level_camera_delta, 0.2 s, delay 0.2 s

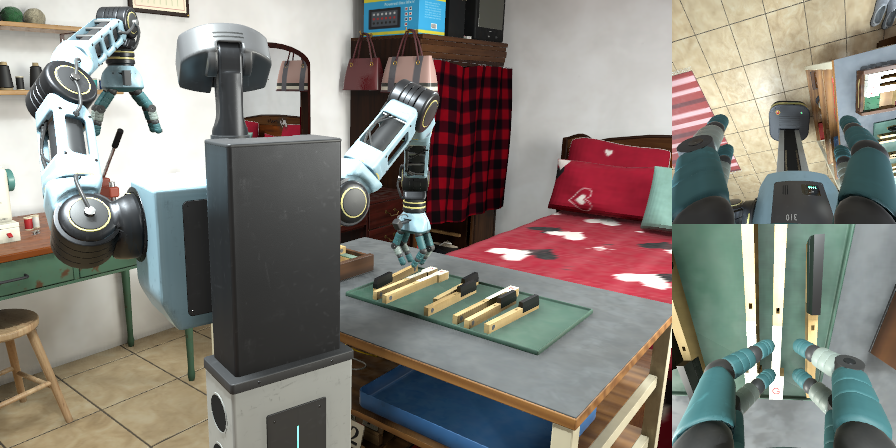R 206 452 1518, 0 100 0, -78 0 62, 18, tips 18 -17 131, 19 17 131, -19 17 131, -19 -17 131. L -464 91 1314, 0 100 0, 83 0 56, 112, tips 19 66 131, 19 -66 131, -19 -66 131, -19 66 131. Base. Camera 520, 0 23 97, 100 0 0

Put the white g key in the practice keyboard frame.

R506514493500507500499t500500500i500500500m500500500r500501500 L500500500500500500500 B500500500
